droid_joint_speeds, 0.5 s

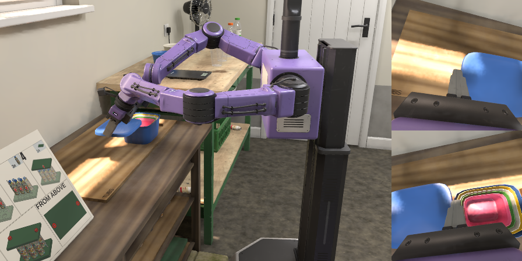R joints 116 20 53 85 -78 -65 -84, 655 -108 876, 53 -8 -84, -16 -99 -1, 0. L joints 91 26 88 76 48 76 24, 688 90 877, 52 -9 -85, -17 -99 0, 0. Torso joints 643. Base. Camera 276 1479 1411, 6 -93 -35, -100 -7 -1

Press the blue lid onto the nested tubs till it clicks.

[0.19, 0.55, -0.16, 0.45, -0.19, 0.05, -0.08, 1.00, 0.03, -0.40, -0.04, -0.11, -0.09, 0.09, 0.23, 1.00, 0.000, 0.000, 0.000, 0.000]
